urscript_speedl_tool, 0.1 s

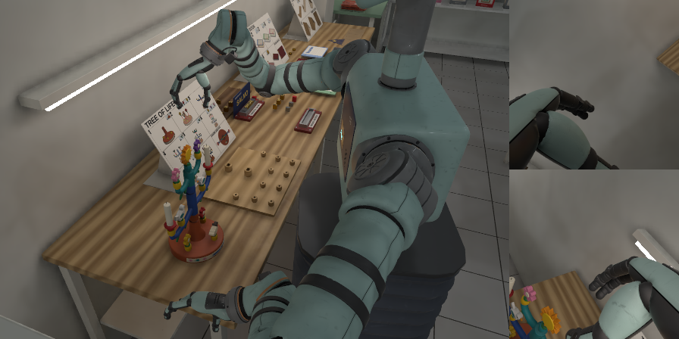R -151 453 878, -1 98 -18, -100 -2 -6, 50, tips 12 8 104, 17 71 105, 3 70 105. L -120 719 459, -42 91 5, 90 42 -10, 81, tips 13 10 103, 18 -89 104, 3 -90 105. Base. Camera 925, 0 60 80, 100 0 0

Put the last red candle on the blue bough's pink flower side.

speedl(in_tool([-0.154, -0.143, -0.030, 0.10, 0.12, 0.08]), a=5) # right
rq_move(96) # right
set_thumb([0.000, 0.000, 0.000]) # right
set_index([0.000, 0.000, 0.000]) # right
set_middle([0.000, 0.000, 0.000]) # right
speedl(in_tool([0.000, 0.000, 0.000, 0.00, 0.00, 0.00]), a=5) # left
rq_move(0) # left
set_thumb([0.000, 0.000, 0.000]) # left
set_index([0.000, 0.000, 0.000]) # left
set_middle([0.000, 0.000, 0.000]) # left
set_base([0.000, 0.000, 0.00])
